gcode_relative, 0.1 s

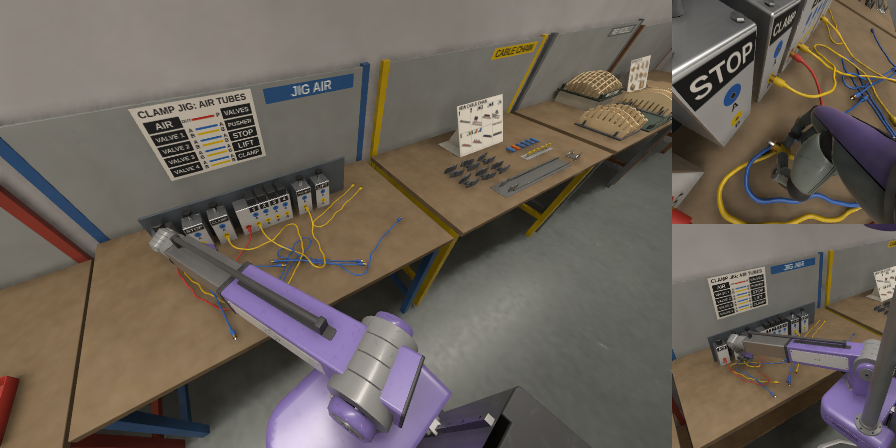R 777 146 30, 27 23 -93, -19 -94 -29, 0, tips 18 36 105, 20 57 104, 7 32 69, -8 29 64, -17 31 56. Base. Camera 17 120 838, 51 -45 -73, -66 -75 0

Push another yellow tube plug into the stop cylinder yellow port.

G91 G1 X8.2 Y-3.0 Z1.6 A0.3 B1.8 C-0.1 S0.0
